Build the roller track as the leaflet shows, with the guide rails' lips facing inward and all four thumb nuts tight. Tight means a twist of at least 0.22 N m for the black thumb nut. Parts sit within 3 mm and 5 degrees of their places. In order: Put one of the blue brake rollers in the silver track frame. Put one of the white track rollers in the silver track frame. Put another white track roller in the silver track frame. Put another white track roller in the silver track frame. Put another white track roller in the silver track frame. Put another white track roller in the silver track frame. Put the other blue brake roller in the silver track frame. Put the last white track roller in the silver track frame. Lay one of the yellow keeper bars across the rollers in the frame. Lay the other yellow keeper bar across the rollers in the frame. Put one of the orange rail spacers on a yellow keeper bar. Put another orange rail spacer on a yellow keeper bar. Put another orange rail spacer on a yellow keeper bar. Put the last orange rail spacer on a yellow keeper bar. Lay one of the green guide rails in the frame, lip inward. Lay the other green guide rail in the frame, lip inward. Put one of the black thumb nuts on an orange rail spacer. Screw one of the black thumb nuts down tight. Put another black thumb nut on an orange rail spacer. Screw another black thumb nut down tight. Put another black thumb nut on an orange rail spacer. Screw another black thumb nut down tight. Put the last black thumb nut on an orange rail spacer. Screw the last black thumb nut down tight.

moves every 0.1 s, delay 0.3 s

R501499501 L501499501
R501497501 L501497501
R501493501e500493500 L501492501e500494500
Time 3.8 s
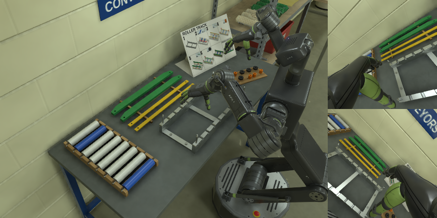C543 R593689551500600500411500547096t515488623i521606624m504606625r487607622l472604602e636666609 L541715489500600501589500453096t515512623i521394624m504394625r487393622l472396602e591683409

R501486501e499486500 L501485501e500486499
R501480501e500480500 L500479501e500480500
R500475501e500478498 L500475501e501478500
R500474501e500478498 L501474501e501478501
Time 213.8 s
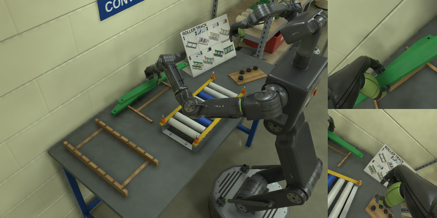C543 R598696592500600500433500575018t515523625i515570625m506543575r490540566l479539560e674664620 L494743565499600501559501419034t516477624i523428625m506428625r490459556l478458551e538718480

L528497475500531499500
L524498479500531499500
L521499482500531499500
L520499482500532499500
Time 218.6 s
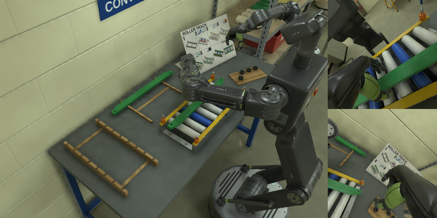C543 R594709589500600500430500572033t515513625i515580626m506543575r490540566l479539560e670668621 L552754544499600499417500556052t515487624i524420626m506419625r490459565l478461558e535695490

R483551484501496500500 L490496486501461499500e488501456
R483551484501496501500 L490497485500461499500e490499456
R483551485500495501500 L490498485500461500500
R485550487500496500500 L490497485500460500500
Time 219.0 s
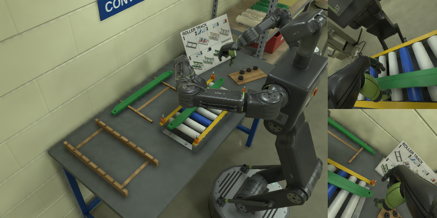C543 R586732583501600500426500567033t515513625i515580626m506543575r490540566l479539560e660678621 L548752539500600500400500509052t515487624i524420626m506419625r490460566l479461559e530694474

R489541491500497501500e484520495 L490496485500460500500
R493532495 L490498486500461500500
R497517498 L490498486501461500500
R500506499500500500500 L490499485501460500500
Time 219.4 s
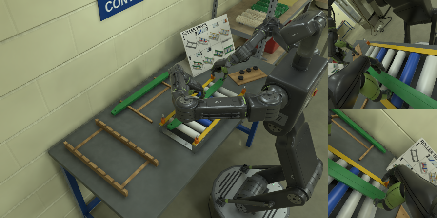C543 R580752578500600500422500563033t515513625i515580626m506543575r490540566l479539560e651690619 L543751532500600499412499452052t515487624i524420626m506419625r490460566l479461559e529693453

L490498485500461500500e509492460
L489497485500460500500e510490465
R502499501 L489497486500460500500e510490470
L490499487500461500500
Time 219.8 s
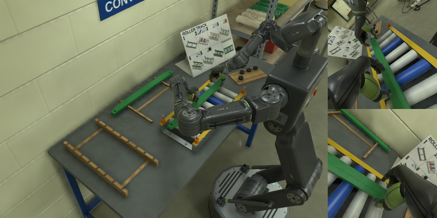C543 R579755578500600500422500563033t515513625i515580626m506543575r490540566l479539560e649692619 L539751527500600500448500415052t515487624i524420626m506419625r490460566l479461559e532690434

L491499487500461500500
L491499487500460500500
L490500487500460500500
L490500488500460500500
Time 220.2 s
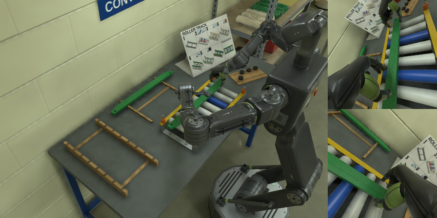C543 R579755578500600500422500563033t515513625i515580626m506543575r490540566l479539560e650692619 L533750520500600500512500401052t515487624i524420626m506419625r490460566l479461559e537688422

L491500489500460500500
L492502489500462500500
L493507490500474501500
L495511492500487501500
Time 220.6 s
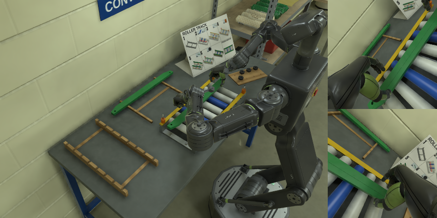C543 R579755578500600500422500563033t515513625i515580626m506543575r490540566l479539560e650692619 L529751514501600501565500424052t515487624i524420626m506419625r490460566l479461559e538689420

L498509496499495500500
hold
hold
R501499500
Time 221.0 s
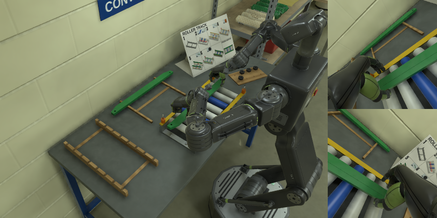C543 R579755578500600500422500563033t515513625i515580626m506543575r490540566l479539560e650692619 L527755512500600500578500437052t515487624i524420626m506419625r490460566l479461559e538691421

hold
hold
R502499501
L502498501
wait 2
L501499500
